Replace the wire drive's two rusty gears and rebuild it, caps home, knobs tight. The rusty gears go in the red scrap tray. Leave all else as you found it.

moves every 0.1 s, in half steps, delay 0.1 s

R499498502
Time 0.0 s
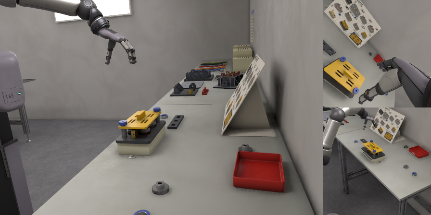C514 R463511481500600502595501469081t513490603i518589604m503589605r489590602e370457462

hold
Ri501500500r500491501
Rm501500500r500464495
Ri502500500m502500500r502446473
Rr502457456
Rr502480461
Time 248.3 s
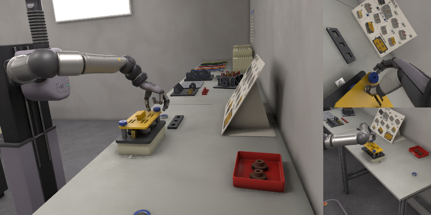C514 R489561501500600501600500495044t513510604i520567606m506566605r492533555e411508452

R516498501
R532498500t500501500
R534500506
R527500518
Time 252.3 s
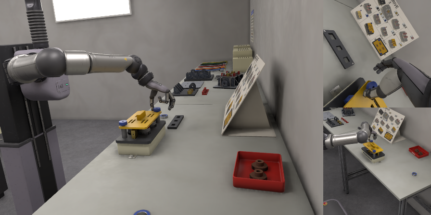C514 R496561504500600501600501495051t514503604i520567606m506566605r492533555e416508457

R521500483t501510500
R511500476t498508500
R502500472t496505500
R491500470t494502500
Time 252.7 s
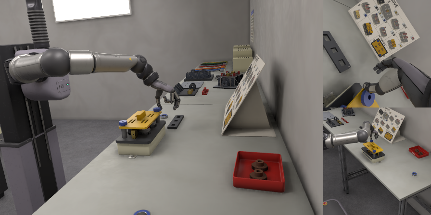C514 R500561502500600501600501495038t519516604i520567606m506566605r492533555e417509457

R482500476t493498500
R472500484t492495500
R466500496t493492501e480506479
R463502509t495489501
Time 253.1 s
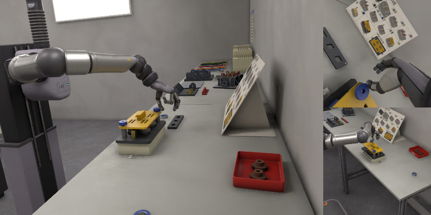C514 R498560498500600501600500494031t513523603i520567606m506566605r492533555e414508454

R468502522t498486501
R473502530t501483501
R467500531t505481502
R459498525500494500500t509483502
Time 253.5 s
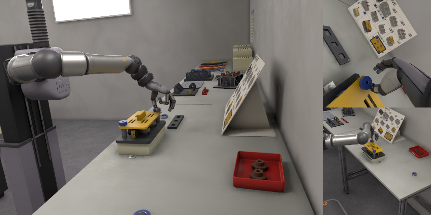C514 R494561499500600501600500494037t502517603i520567606m506566605r492533555e412509453

R464496517500460500500t512489501
R479500505499420502500t505502500e469508474
R493500500502392501500t501508500e474518478
R498498499502384501500
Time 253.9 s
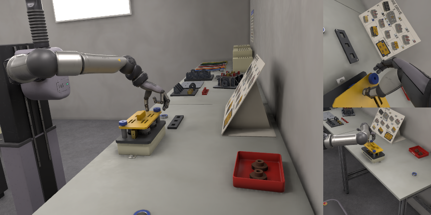C514 R489561502498600500598502521049t514505604i520567606m506566605r492533555e408509449

R502496501501382498500t499506500e503538499
R502496501501382498500
R501498503501378498500
R501498503503372499500e558540554
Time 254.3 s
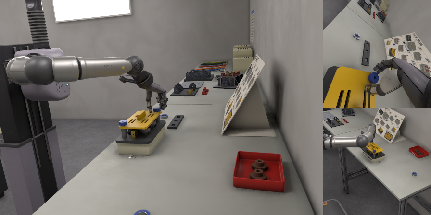C514 R489561502497600499564502577042t513512604i520567606m506566605r492533555e411515451

R498498506504386498500
R498498506504424498500
hold
R498498503
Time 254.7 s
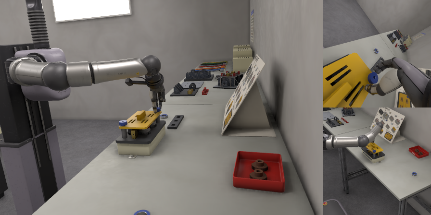C514 R489561502498600500511500599041t513513604i520567606m506567605r492533555e418519458

hold
hold
Rt500503500i500496500m500497500
Rt500504500i500495500m500495500
Rt500504500i500494500
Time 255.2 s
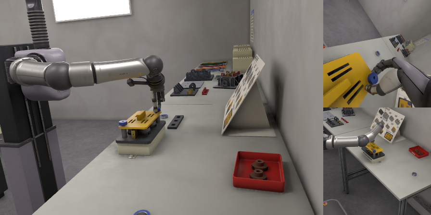C514 R489561503499600500509500600039t513514604i520565606m506565605r492533555e418519459

Rt500504500i500494499m500495500
R499498502t500504500i500494499m500495500
Rt500504500i500494500m500495500
Rt500504500m500495500
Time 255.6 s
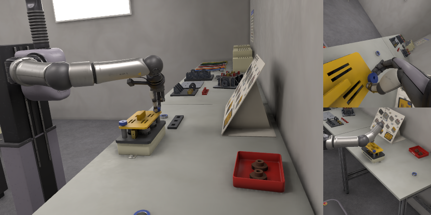C514 R489561502499600500509500600027t513518605i520557605m505559605r492533555e418519459

Rt500499500i500496500m500495500
Ri500494500m500495500
Rt500506499i500497499m500498499
Rt501520495i499493498m499494497r500501498
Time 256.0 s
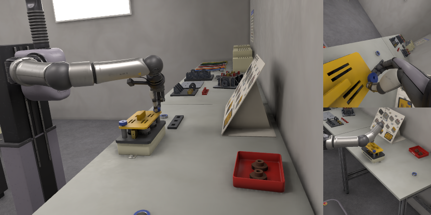C514 R489561503499600500509500600024t513518605i520553606m506554606r492533555e418519459

Rt503531489i498489495m499490494r500500497
Rt503532487i497486494m499487494
Ri497484494m500486494r500500498
R499498504500502500500t503530488r500500498
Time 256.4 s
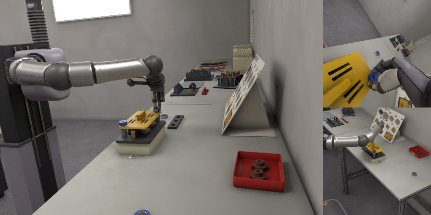C514 R489561502499600500509500600019t513522604i520554605m505554604r492534552e418519459

R499498504500526500500r500500498
R498498503498554499500r500500498
R499498502498578499500
R499498502500588500500r500500498e455482455
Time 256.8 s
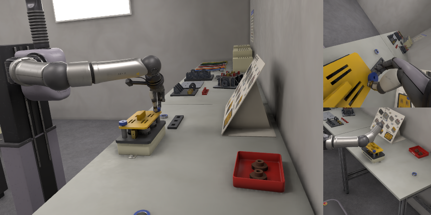C514 R489561502499600499526501596019t511522604i520553605m506555605r492534550e414517454

R501498503500590500500
R501498503500590500500
R502498501501592498500t510530488m498485493r500501499e473460482
R502498501501592498500
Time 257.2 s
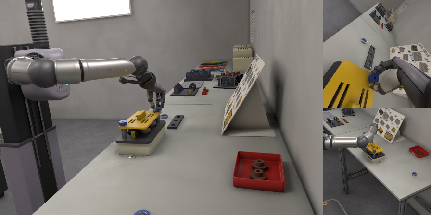C514 R489561502498600499570502571019t506522604i520552605m506555605r492534548e408512449

R502498501501592498500t513530488m499484493e496470499
R503498499502590501500
R501498498501576498500t514530488r500501499
R499498502500500500500e500500500
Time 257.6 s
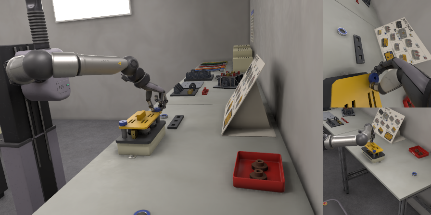C514 R489561502499600501596501528018t506523604i521551605m506555605r492535548e408508450

Rt516530487
hold
hold
hold
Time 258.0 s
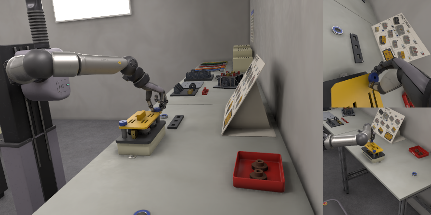C514 R489561502499600501594501534019t509522604i521552605m506555605r492536547e408509449

Rt514529488
Rt507515496i498493498m499492497
Rt499500500i500501500m500500501
Rt500499500i500502500m500502500
Rt501498500i500503500m500503500
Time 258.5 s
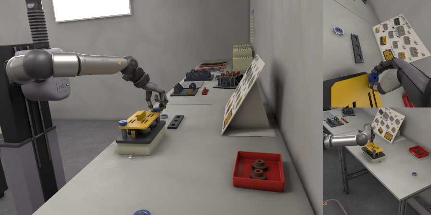C514 R489561502499600501594501534022t507521604i521554605m506557606r492536547e408509449

Rt502497500i500504500m500503499
R499498502t502492500i500510500m500508500r500499502
Rt503485500i499517500m500515500r500499504
Rt503480500i499522500m500521500r500498505
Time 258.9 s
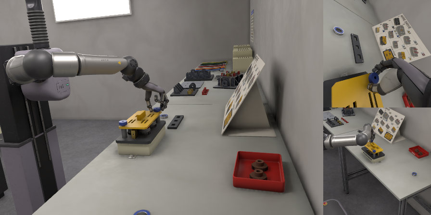C514 R489561502499600501594501534040t510513604i521564606m506566606r492535549e408508449

Rt502477499i499524499m499524500r500499505
Rt501483499r500500504
Ri500509498r500500503
Rt501497499
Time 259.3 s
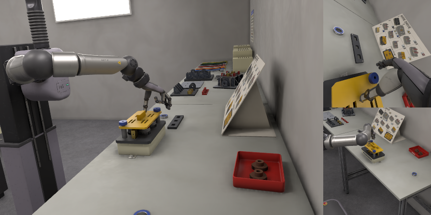C514 R489561502499600501594501534081t512491604i520588605m505588606r492534554e408508449

hold
hold
Ri500503499
hold
hold
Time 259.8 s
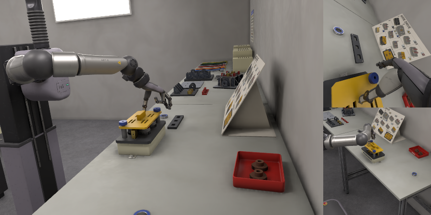C514 R489561502499600501594501534081t513490603i520588605m505590606r492534555e408508449

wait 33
R498478499
R498446496
R493412481
R484390463
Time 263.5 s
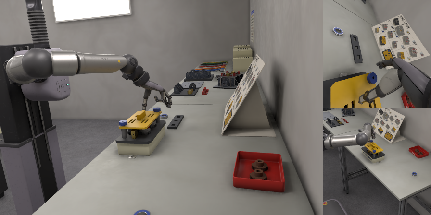C514 R489556501499600501594501534081t513490603i520588605m505590606r492534555e407506449

R477384441e454470476
R473388426e449480473
R473408422
R479432428500500500500
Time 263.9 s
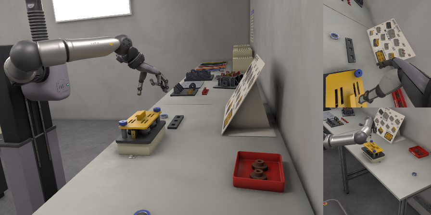C514 R486540493499600501594501534081t513490603i520588605m505590606r492534555e401502446

R487458448
R493478471
hold
hold
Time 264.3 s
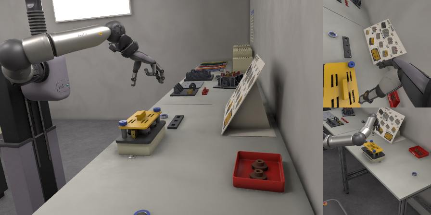C514 R484531483499600501594501534081t513490603i520588605m505590606r492534555e395500443

hold
hold
hold
hold
